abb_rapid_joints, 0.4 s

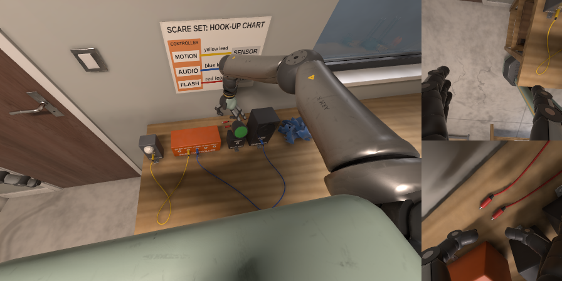R joints 95 12 -126 50 -66 26 -104, 678 -200 80, -2 0 -100, -57 -82 1, 38, tips 0 -29 129, 23 102 129, 0 27 131, -23 100 131. L joints 24 129 -15 130 -75 35 -149, 307 468 337, 0 0 -100, 0 -100 0, 126, tips 0 76 145, 23 -74 147, 0 -74 147, -23 -74 147. Torso joints 755. Base. Head -10 55. Camera 125 -11 670, 56 -10 -82, -17 -99 0
T_ROB_R: MoveAbsJ [94.8,12.4,-125.8,50.0,-65.6,25.7,-103.6], vmax, fine, tool0;
T_ROB_R: g_MoveTo 37.7;
T_ROB_R: Set_thumb [0.0,-28.8,129.0];
T_ROB_R: Set_index [23.0,102.2,129.3];
T_ROB_R: Set_middle [0.0,26.6,130.5];
T_ROB_R: Set_ring [-23.0,100.3,131.3];
T_ROB_L: MoveAbsJ [23.6,128.9,-15.0,129.5,-75.0,35.0,-149.0], vmax, fine, tool0;
T_ROB_L: g_MoveTo 126.1;
T_ROB_L: Set_thumb [0.0,75.7,144.9];
T_ROB_L: Set_index [23.0,-74.1,146.5];
T_ROB_L: Set_middle [0.0,-74.1,146.5];
T_ROB_L: Set_ring [-23.0,-74.1,146.5];
Set_torso [754.6];
Set_base [0.0,0.0,0.0];
Set_head [-9.9,55.0];

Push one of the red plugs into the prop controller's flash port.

T_ROB_R: MoveAbsJ [90.8,12.1,-127.1,48.5,-61.8,24.4,-103.2], vmax, fine, tool0;
T_ROB_R: g_MoveTo 38.2;
T_ROB_R: Set_thumb [0.0,-28.8,129.1];
T_ROB_R: Set_index [23.0,102.5,129.1];
T_ROB_R: Set_middle [0.0,27.2,130.4];
T_ROB_R: Set_ring [-23.0,103.0,128.7];
T_ROB_L: MoveAbsJ [23.6,129.5,-14.4,129.2,-75.3,35.9,-149.4], vmax, fine, tool0;
Set_torso [748.8];
Set_base [-0.2,0.0,0.0];
